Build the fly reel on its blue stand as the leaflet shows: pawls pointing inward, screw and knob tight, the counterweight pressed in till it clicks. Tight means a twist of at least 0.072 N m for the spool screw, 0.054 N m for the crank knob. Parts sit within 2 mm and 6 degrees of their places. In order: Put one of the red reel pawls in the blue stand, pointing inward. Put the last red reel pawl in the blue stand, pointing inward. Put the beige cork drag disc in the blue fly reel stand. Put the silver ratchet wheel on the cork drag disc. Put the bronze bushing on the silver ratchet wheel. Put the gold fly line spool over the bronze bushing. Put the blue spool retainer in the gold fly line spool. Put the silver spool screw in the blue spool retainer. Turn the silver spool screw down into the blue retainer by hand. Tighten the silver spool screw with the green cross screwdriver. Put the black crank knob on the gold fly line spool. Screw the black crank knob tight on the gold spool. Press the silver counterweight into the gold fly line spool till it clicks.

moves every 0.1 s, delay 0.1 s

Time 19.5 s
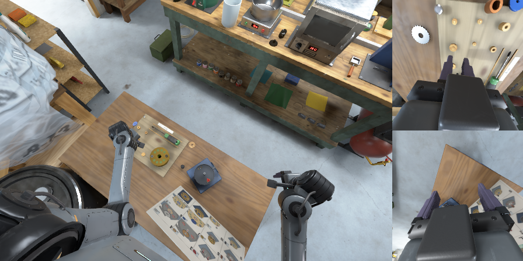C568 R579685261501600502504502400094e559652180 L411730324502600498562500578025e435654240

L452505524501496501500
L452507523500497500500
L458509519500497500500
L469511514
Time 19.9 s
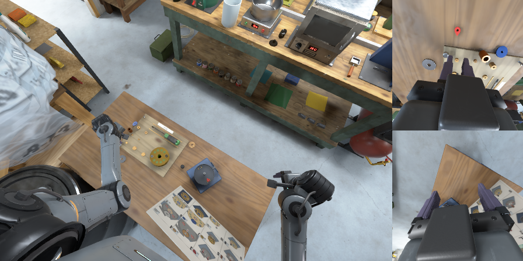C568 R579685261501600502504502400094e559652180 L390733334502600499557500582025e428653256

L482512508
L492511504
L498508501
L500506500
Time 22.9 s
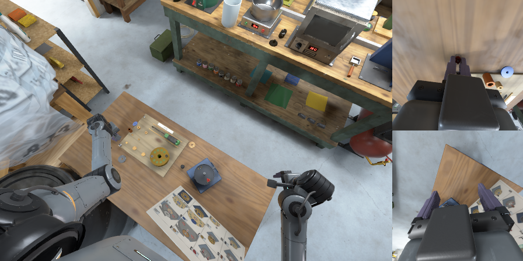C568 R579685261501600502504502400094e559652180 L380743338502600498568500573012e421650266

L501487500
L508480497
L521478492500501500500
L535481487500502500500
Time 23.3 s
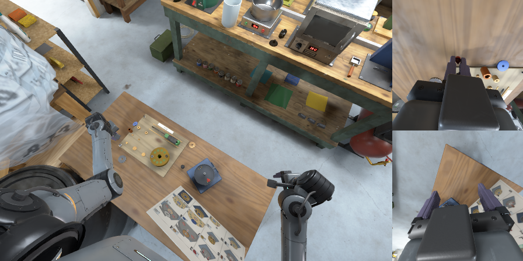C568 R579685261501600502504502400094e559652180 L382736338501600499569500573012e422651263

L544486483500502500500
L548491481500503500500
L549495480499503500500
L549495480499503500500
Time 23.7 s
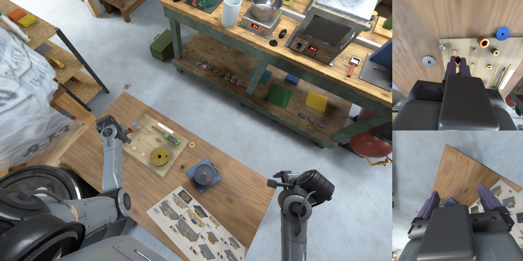C568 R579685261501600501504501400094e559652180 L401730330501600499571500570012e430654248

L550494481500503499500
L550494482500503499500
L549495482
L548494481500502500500
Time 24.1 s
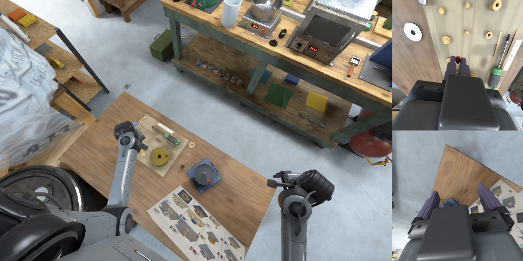C568 R579685261501600501504501400094e559652180 L423728322501600499574500567012e433654235

L548493481500503500500
L549493481499503500500
L549494482499503499500
L549495482500503499500
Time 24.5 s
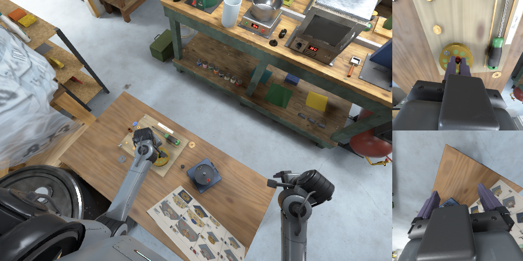C568 R579685261501600501504501400094e559652180 L445725313500600498577501564012e430654228

L550495482500503499500
L549494482500503500500
L549493483500503500500
L549494483500503500500
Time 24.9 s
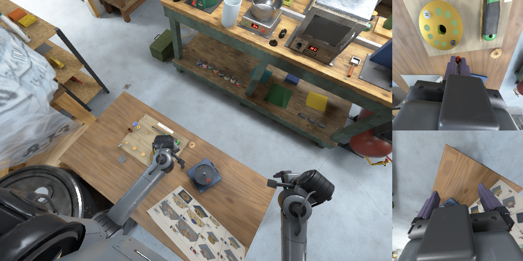C568 R579685261501600502504501400094e559652180 L467722305501600499580500560012e426654229

L549494482499503499500
L550494481499503499500
L550495480500503500500
L545498481500502500500
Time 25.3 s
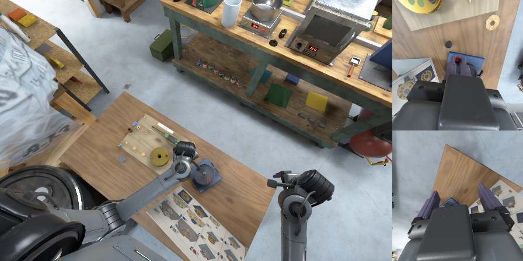C568 R579685261501600502504501400094e559652180 L489720297501600498582500557012e427654236

L538504484
L527512490
L513518496500501499500
L503519499
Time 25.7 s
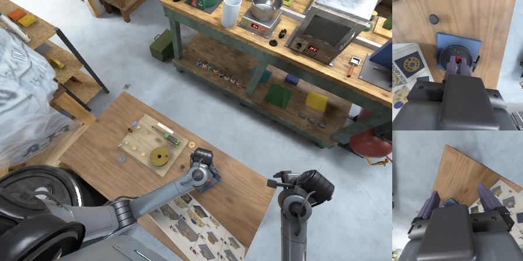C568 R579685261501600502504501400094e559652180 L503723291501600498583500556012e436654240

L499514499500500500500
L500508500
L500505501
hold
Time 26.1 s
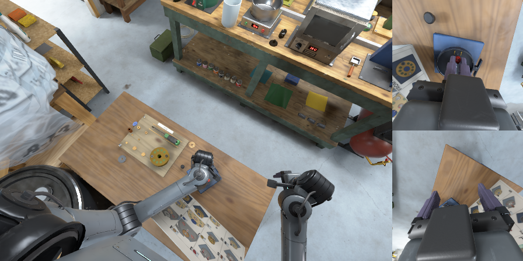C568 R579685261501600502504502400094e559652180 L503728291501600498583500555012e440654236

L499501500
hold
hold
L500500500500501500500
L499502500500504500500
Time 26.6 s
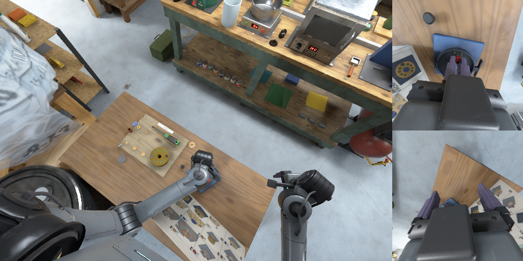C568 R579685261501600502504502400094e559652180 L503729291501600498583500555012e441654236

L498503500500508500500
L498504500500510500500
L498504500500510500500
L499503500
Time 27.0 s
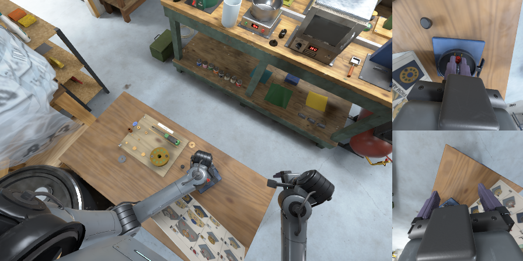C568 R579685261501600502504502400094e559652180 L503730291501600498589500545012e440654236

L499503500
L501503500
L501503500
L500503500
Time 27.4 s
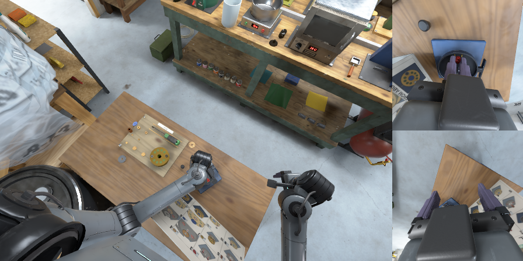C568 R579685261501600502504502400094e559652180 L503732291501600498591500542012e440654235

L499503500
L499503500
L500503500
L500503500
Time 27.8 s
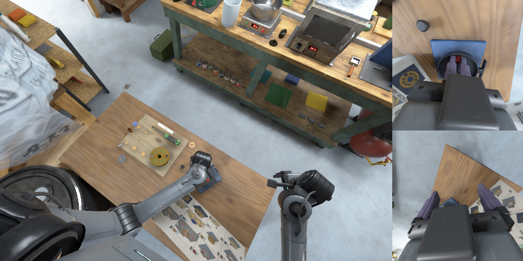C568 R579685261501600502504502400094e559652180 L503733291501600498591500542012e440654235

L500502500
L500502500
hold
L500500500
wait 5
L500500500500501500514
L500500500500501500509
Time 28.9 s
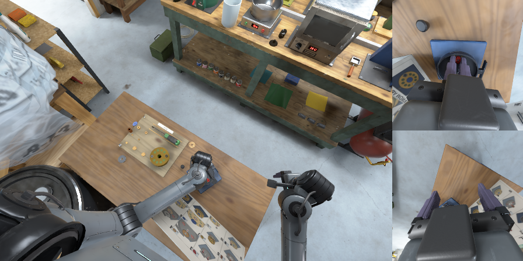C568 R579685261501600502504502400094e559652180 L503733291501600498591500542012e441654235

hold
hold
hold
hold
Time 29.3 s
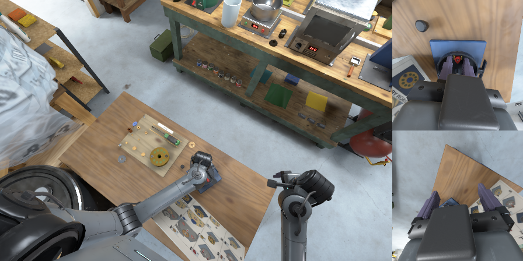C568 R579685261501600502504502400094e559652180 L503733291501600498591500541025e441654235

hold
hold
L500497500
L500491500
L500489500
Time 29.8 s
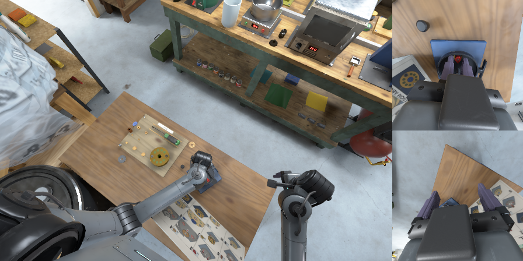C568 R579685261501600502504502400094e559652180 L503732291501600498591500541021e440654235

L500494500
hold
hold
L501491500500500500529
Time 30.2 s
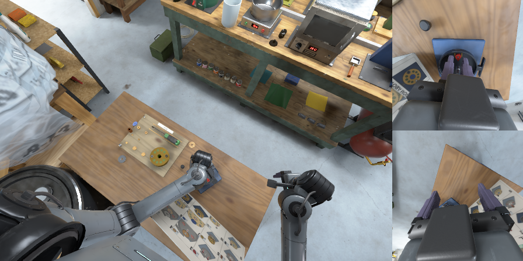C568 R579685261501600502504502400094e559652180 L503730291501600498591500541021e439654236

L500483500
L499480503500499500500
L497481507500498500500
L495488516500496500500
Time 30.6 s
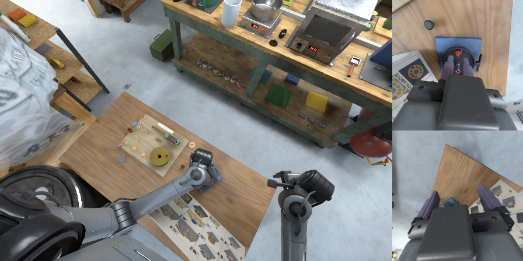C568 R579685261501600502504502400094e559652180 L502723292501600498591500542030e436654238

L492498525500492500500
L489508534500489500500
L488515540500486500500
L486520543500485500500
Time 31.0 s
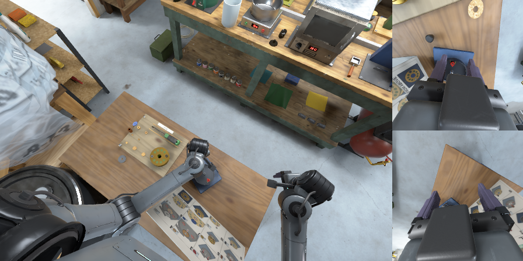C568 R579685261501600502504502400094e559652180 L498724304501600498584500554050e438654242

L485522543500485500500
L485522540501486500500
L488522535501487500500
L492520525500491500500
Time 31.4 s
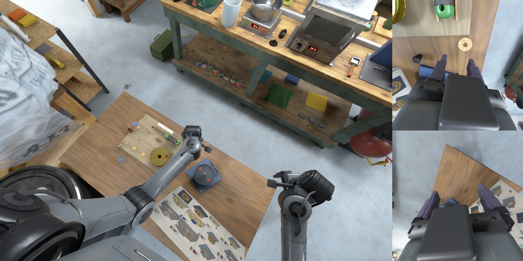C568 R579685261501600502504502400094e559652180 L492733322501600498570500571050e450652249

L495516517501495500500
L498512508
L500508502
L501504501500500500500
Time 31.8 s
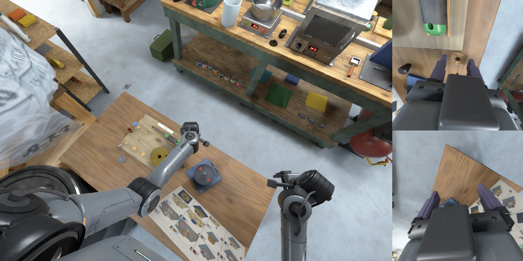C568 R579685261501600502504502400094e559652180 L490740328502600499565500576050e455649256

L500502501
L500501500
hold
hold
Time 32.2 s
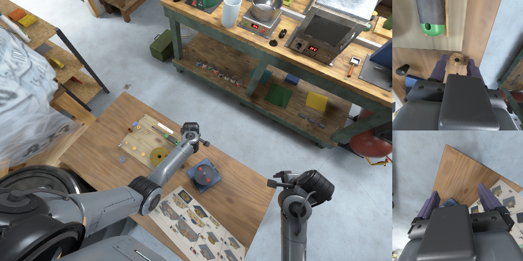C568 R579685261501600502504502400094e559652180 L490741328502600499565500576050e455649256

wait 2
L499502500
L499504499
L499504499
L500503499
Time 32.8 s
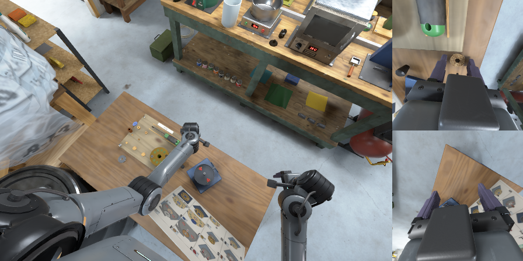C568 R579685261501600502504502400094e559652180 L490742328501600499565500576050e455649256

L500503500
L501503501e497501502
Le496501501
hold
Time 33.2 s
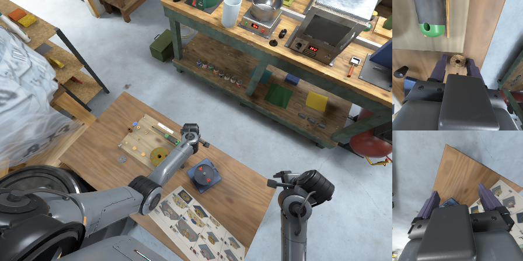C568 R579685261501600502504502400094e559652180 L490743328502600499565500576050e455649257

hold
L500500500500500500460
L500500500500500500460
L500500500500500500460
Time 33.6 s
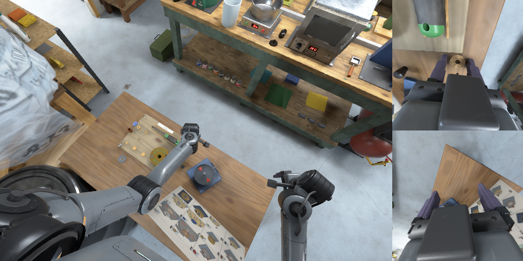C568 R579684261501600502504502400094e559652180 L490743328501600499565500576050e455649257

L500500500500500500460
L500500500500500500464
hold
L500498500
L500491499
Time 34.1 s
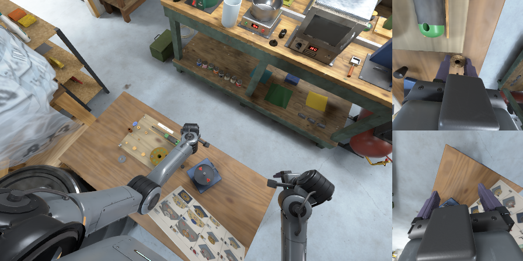C568 R579685261501600502504502400094e559652180 L490743328501600499565500576036e455649257

L501484496
L504478488500504500500
L508474480500507500500
L512475468500511501500
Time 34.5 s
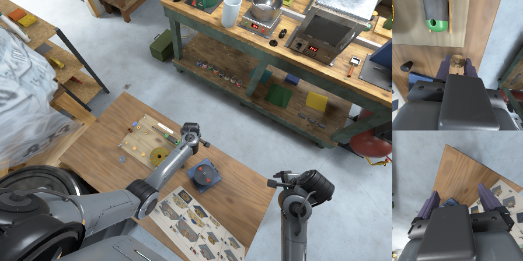C568 R579684261501600502504502400094e559652180 L491737326502600499567500575036e452650253

L516476460500514501500
L518478454499515500500
L518480453499515500500
L518481453499515500500
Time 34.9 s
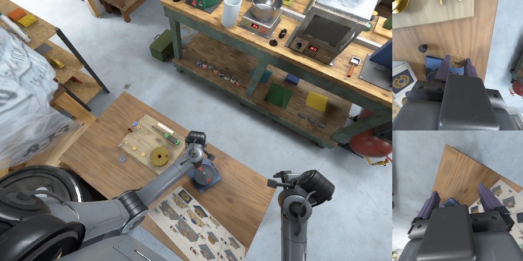C568 R579685261501600502504501400094e559652180 L498726310501600499580500561036e443653244

L518484454499514500500
L515491462500511500500
L511498471500507500500
L506504482499504500500
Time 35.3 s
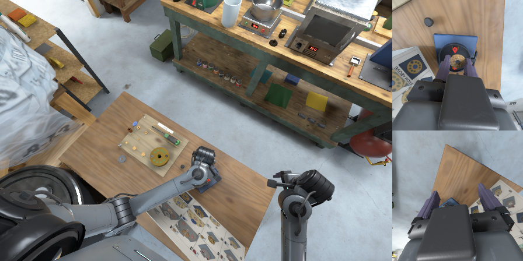C568 R579685261501600502504501400094e559652180 L505719291501600499590500543036e435654242

L503506492
L501506497
L500505499
L500503500
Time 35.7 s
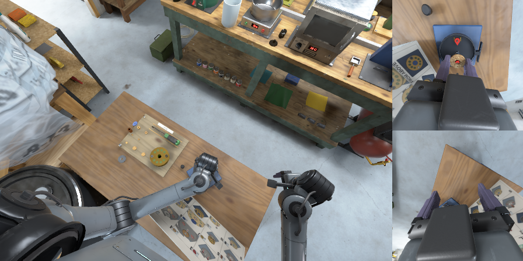C568 R579684261501600502504502400094e559652180 L507721286501600498592500540036e435654239

hold
hold
hold
L500502499
L501503499
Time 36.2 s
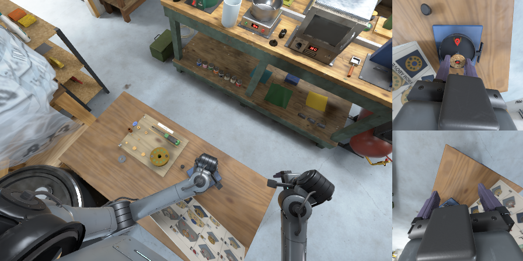C568 R579685261501600502504502400094e559652180 L507722286501600498592500540036e436654239

L501504499
L501504499
L500503499
L500502500
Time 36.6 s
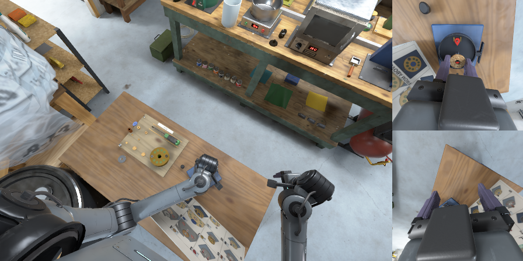C568 R579685261501600502504502400094e559652180 L507723285501600498592500540036e436654238

L500503500
L500503500
L500500500
hold
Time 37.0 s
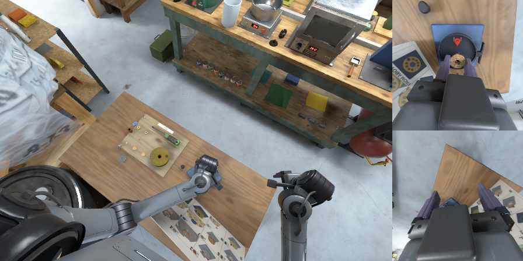C568 R579685261501600502504502400094e559652180 L507724285501600498592500540036e437654238

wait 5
L500501500
L500502500
L500503500
hold
L501502500
hold
L501502499
hold
L500501499
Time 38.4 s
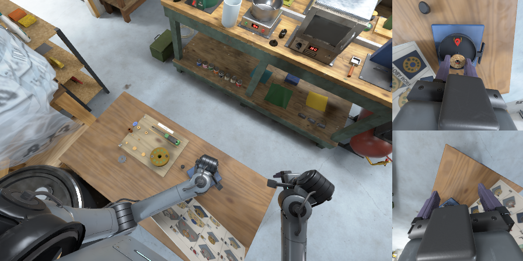C568 R579685261501600502504502400094e559652180 L507724285500600498592500540036e437654238

L500502500
hold
L501502500
hold
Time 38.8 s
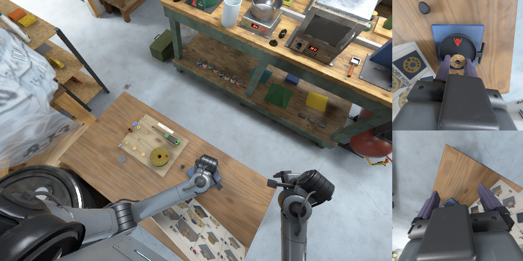C568 R579685261501600502504502400094e559652180 L507724285501600498592500540036e437654238

L500501500
hold
L500501500
L500502500
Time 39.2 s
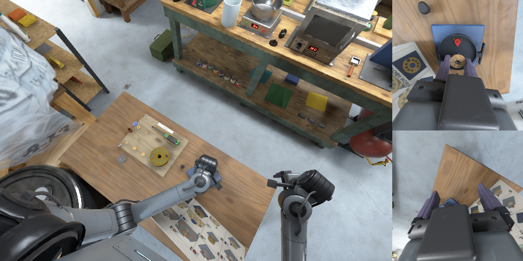C568 R580680263501600502505502400094e561647182 L508720286501600498591500541036e438649238

L500503500
L500503500
L500502500
L500502500
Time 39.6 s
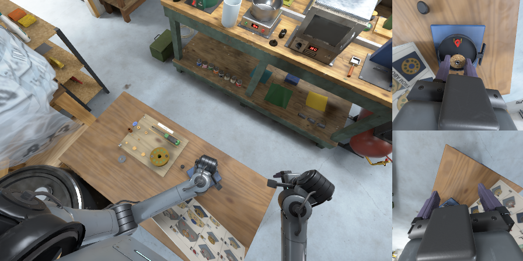C568 R579684261501600502504502400094e559652180 L507726285501600498592500540036e437654237

L500502500
L500503500
hold
L500502500
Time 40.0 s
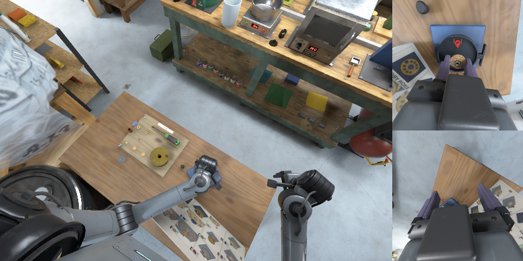C568 R579684261501600502504502400094e559652180 L507727285501600498592500540036e438654236

L500503501
L500503500
L500502500
L500502500
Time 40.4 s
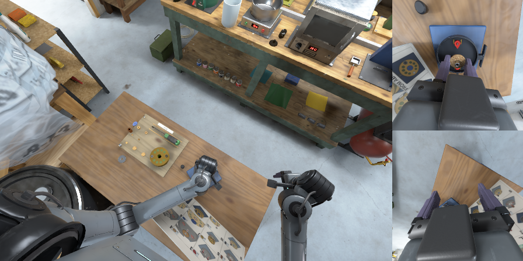C568 R579684261501600502504502400094e559652180 L507728285501600498592500540036e438654236

L500503500
L500503500
L500502500
L500502500
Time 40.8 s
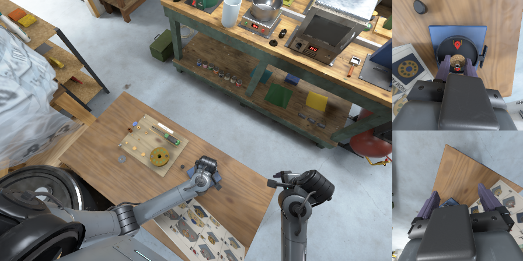C568 R579684261501600502504502400094e559652180 L507729285501600498592500540036e439654235

L500503500
hold
L501502500
L500503500
